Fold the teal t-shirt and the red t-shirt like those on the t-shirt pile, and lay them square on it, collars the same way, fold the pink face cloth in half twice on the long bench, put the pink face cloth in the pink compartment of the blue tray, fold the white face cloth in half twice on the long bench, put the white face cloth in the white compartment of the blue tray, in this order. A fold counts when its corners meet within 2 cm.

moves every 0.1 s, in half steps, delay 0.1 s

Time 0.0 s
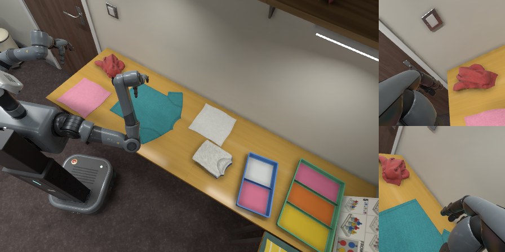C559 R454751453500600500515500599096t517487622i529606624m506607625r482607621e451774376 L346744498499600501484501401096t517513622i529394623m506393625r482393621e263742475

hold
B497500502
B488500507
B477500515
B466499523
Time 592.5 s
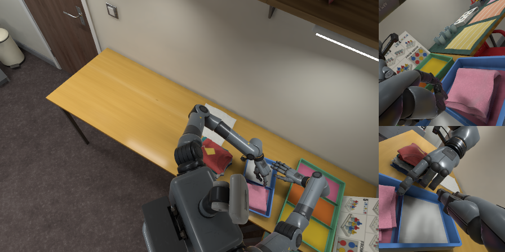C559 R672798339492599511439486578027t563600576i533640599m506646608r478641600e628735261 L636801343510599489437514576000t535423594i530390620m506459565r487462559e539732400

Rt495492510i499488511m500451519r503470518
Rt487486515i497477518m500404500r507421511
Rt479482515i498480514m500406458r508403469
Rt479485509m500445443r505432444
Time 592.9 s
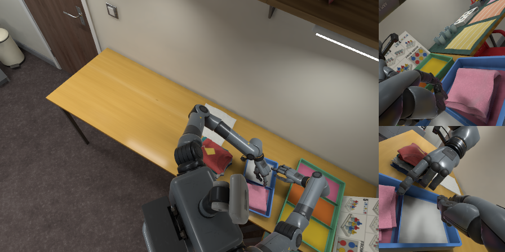C559 R672798339492599511439486578000t554590588i531624613m506571619r484582619e628735261 L636801343510599489437514576000t535423594i530390620m506459565r487462559e539732400

Rt487491504i499492504r501477450
Rt495495502i499493504
Rt497498500m500500494r500501493
Rm500501495r500501497
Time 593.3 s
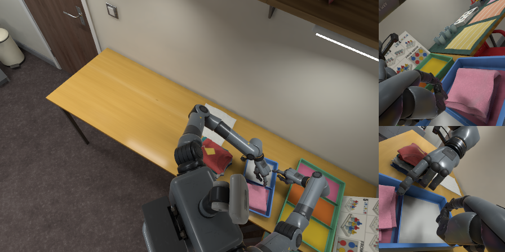C559 R672798339492599511439486578000t537578595i530612620m506539569r487537561e628735261 L636801343510599489437514576000t535423594i530390620m506459565r487462559e539732400

R499500496499502498500t499500501i500499500 L498500501500498500500
R497498491497506497500t499500500r500500499 L496500501503496501500
R496498482494512496500t500500499 L494500500503496501500
R494496477492518495500t500500499 L494498500503494501500
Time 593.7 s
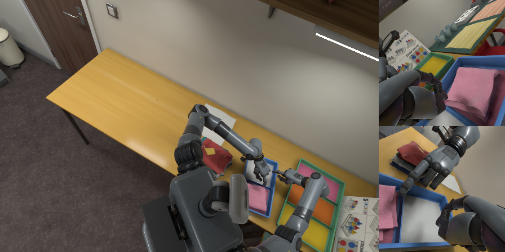C559 R672797338494599510442488580000t535577595i530610621m506540564r487538559e629738257 L636801343509599490436513575000t535423594i530390620m506459565r487462559e538732400

R492496471489522493500e503528427 L492502501501492504500
R489496470486526492500 L490504502501490504500
R486494467485528493500 L488504502504488505500
R486492467485530493500 L486506503504488505500
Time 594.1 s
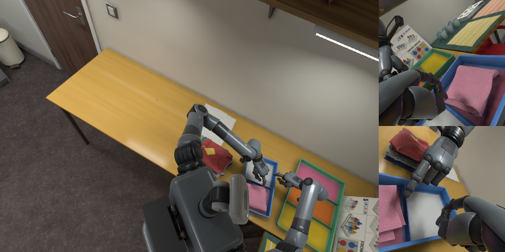C559 R670797331500600501456499590000t535577594i530610620m506540564r487538559e629744243 L634802343508599492431511571000t535423594i530390620m506459565r487462559e537732401

R486494467483530494500 L489506504503490503500
R488494468483530495500 L492506503503490503500
R489496470483530495500 L494506502504490505500
R488496474482528498500 L494508500502490506500
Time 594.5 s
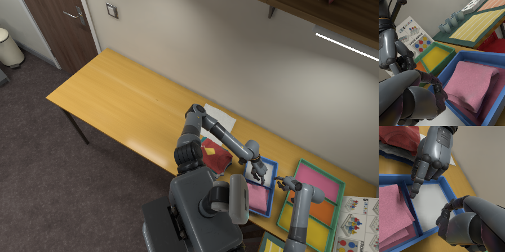C559 R668795324503599488478512597000t535577594i530610620m506540564r487538559e628747232 L632803344505600495425507566000t535423594i530390620m506459565r487462559e534733401

R487498475482526498500 L497506499501492504500
R487500477485526499500 L500504500501492504500
R486502480485526499500 L500506500502492506500
R483504483483524500500 L501508497504492505500
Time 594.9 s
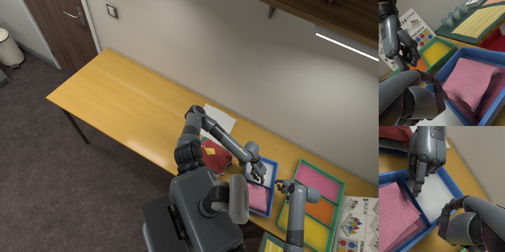C559 R665795318501597476498524597000t535577594i530610620m506540564r487538559e628748227 L631804344501600497421503561000t535423594i530390620m506459565r487462559e534734400

R481506483484524502500 L503508497504494505500
R479508484484526502500 L506508498502494506500
R480510486484524502500 L506508498502494506500
R479512490486524503500 L505508496502494506500
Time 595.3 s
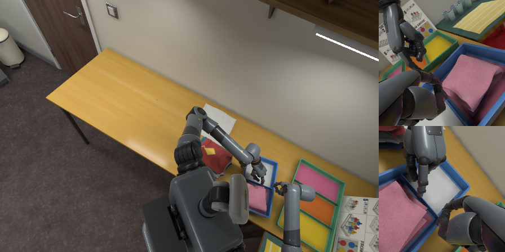C559 R661796314495593465516536592000t535577594i530610620m506540564r487538559e627748226 L632806344497600499418499557000t535423594i530390620m506459565r487462559e536736399

R481512490487522505500 L505508496501494504500
R481512490487520505500 L506508498501494504500
R483514489489518504500 L504510499499494504500
R488516490489516504500 L504510499499496504500
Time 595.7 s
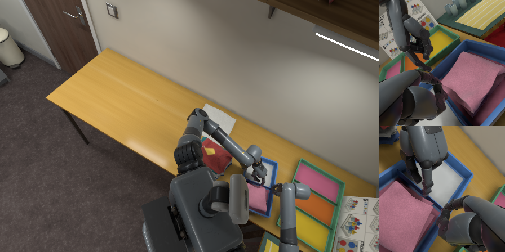C559 R656799311486589457529545585000t535577594i530610620m506540564r487538559e626750227 L633808344494600500415495553000t535423594i530390620m506459565r487462559e538738398

R491514493491514503500 L504510499501496502500
R492514496492512503500 L504510499501496502500
R494514500494508502500 L501514497501496502500
R496516501496506501500 L501514497
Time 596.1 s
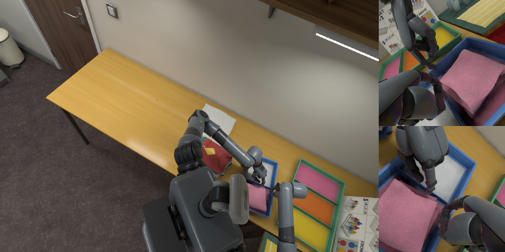C559 R654802310479586454536551578000t535577594i530610620m506540564r487538559e625751229 L633810343492600499414493550000t535423594i530390620m506459565r487462559e539740397

R496516501496506501500 L499516498500496500500
R496518499496506501500 L499516498499496503500
R497520499496506501500 L499516498
R497522499498506501500 L501514497500498500500
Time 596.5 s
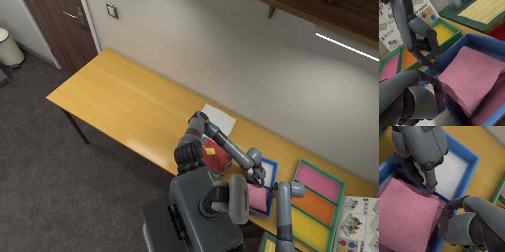C559 R653805310476584452539554575000t535577594i530610620m506540564r487538559e625752230 L633814343490600499413492548000t535423594i530390620m506459565r487462559e540742396

R497520499498504501500 L501514496500496500500
R497518499498504501500 L501514496
R497514499498504501500 L501512497
R496512499 L501510496
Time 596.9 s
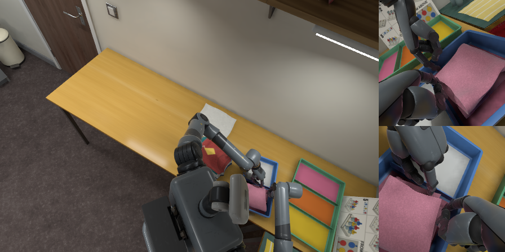C559 R653810310473583452541555573000t535577594i530610620m506540564r487538559e624753231 L634817342490599499412492547000t535423594i530390620m506459565r487462559e540744395

R498508501498502501500 L499508496500498500500
R498504501
L500502500
R500500500
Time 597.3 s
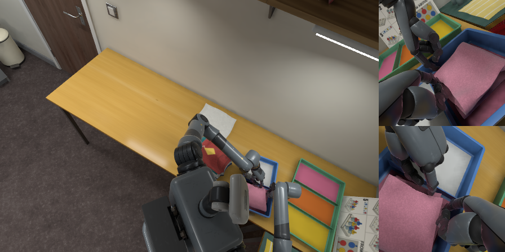C559 R652811310473583451541556572000t535577594i530610620m506540564r487538559e623754232 L634818342490599498411492546000t535423594i530390620m506459565r487462559e540745394

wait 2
R501500502
L500502500
R499500503 L502502499
R499502503 L503500497
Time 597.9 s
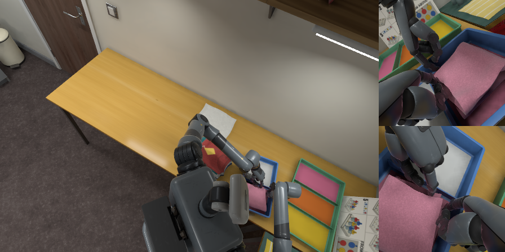C559 R652811310473583451541556572000t535577594i530610620m506540564r487538559e623754232 L634819342490600498411492546000t535423594i530390620m506459565r487462559e540745394

R501502504502500499500 L505500496497500499500
R501500504
R501500504 L504502499499500498500
L505502496
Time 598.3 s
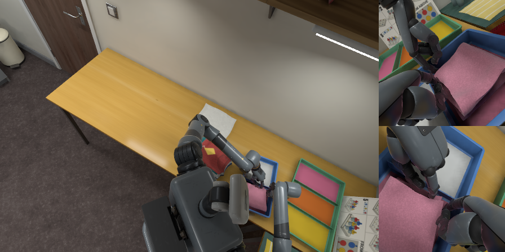C559 R652811311473583452542555572000t535577594i529610621m506540564r487538559e623754233 L634819341491600497411493546000t535423594i530390621m506459565r487462559e541745393

R501500504i500501500 L505502496499500498500
R499500504502500499500 L505500496
R499502504 L505500496499500498500
R499502503 L503500497
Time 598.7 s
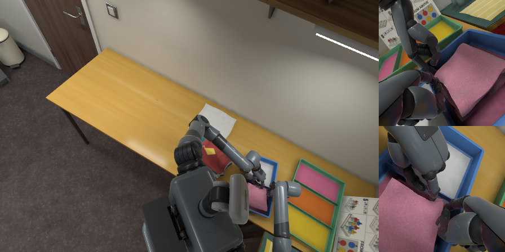C559 R652811312473584452542555572000t535577594i530610621m506540564r487538559e623754233 L635819340492600497411494546000t535423594i530390621m506459565r487462559e541746393

L501502497
R499500503
hold
L500500500
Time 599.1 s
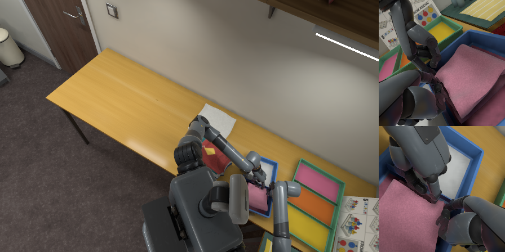C559 R652812312473584453542554573000t535577594i529610621m506540564r487538559e623754233 L636819340493600497411495546000t535423594i530390621m506459565r487462559e541746393

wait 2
R500502500 L502500499
R500502500502500499500
R499502503503498497500 L503500501501500497500
R499502503502498495500 L503500503
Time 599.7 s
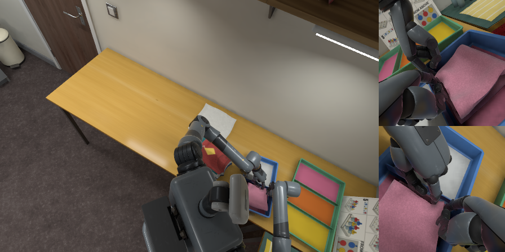C559 R652812312474584453542554573000t535577594i529610621m506540564r487538559e623754233 L636819340493600497411495546000t535423594i530390621m506459565r487462559e541746392

R501504502504498494500i500502499 L505500502502500499500
R503504501504500494500 L507500502
R503504501505500496500 L506500500504500499500
R501502502505498496500 L504498501
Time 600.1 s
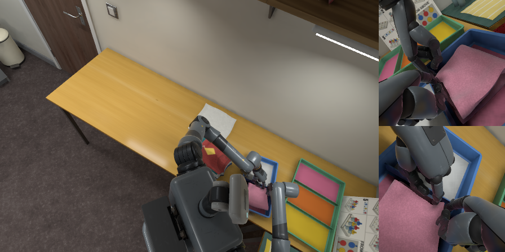C559 R652812313478587456544550575000t535577594i530610621m506540564r487538559e623755232 L637819340494600498411495546000t535423594i530390621m506459565r487462559e542747392

L503498501
R498502501501500497500 L503500501
hold
hold
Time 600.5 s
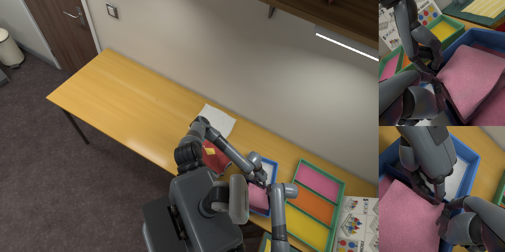C559 R652813313480588458544547576000t535577594i530610620m506540564r487538559e622755230 L638819340494600499411495546000t535423594i530390621m506459565r487462559e542747392

hold
R500498500
R500494500
R503492501
R503488501
R504486499500498500500i500499500
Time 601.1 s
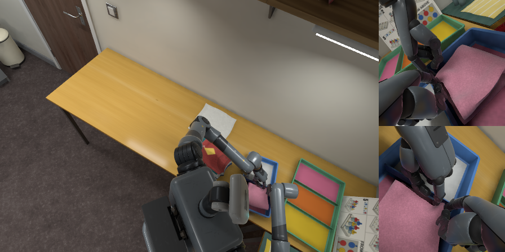C559 R653812313480588458544547576000t535577594i530611620m506540564r487538559e622755230 L638819340494600499411495546000t535423594i530390621m506459565r487462559e542747392

R506482498
R506478498502496499500
R506476498504494499500
R506476498505492496500 L500496500
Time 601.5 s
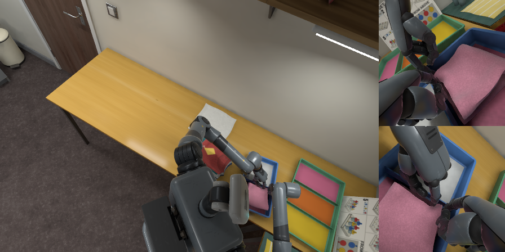C559 R654808313481589458543546578000t535577594i530610620m506540564r487538559e623754230 L638819340494600499411495546000t535423594i530390621m506459565r487462559e542747392

R506474498505492496500 L500490500
R506476498506492498500 L499484503
R506478500506490498500 L499480503
R507480502506486498500 L499478503
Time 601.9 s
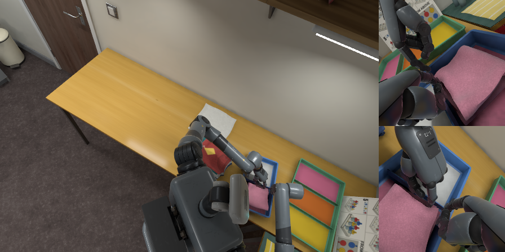C559 R655803313485591460539542582000t535577594i530610620m506540564r487538559e624753227 L638817341494600499411495546000t535423594i530390621m506459565r487462559e542746393

R510482505508484497500 L497478503
R517484506510480498500 L496478506501502497500
R521484510513476500500 L492476507501504496500
R526484512515474499500 L485474512498506494500
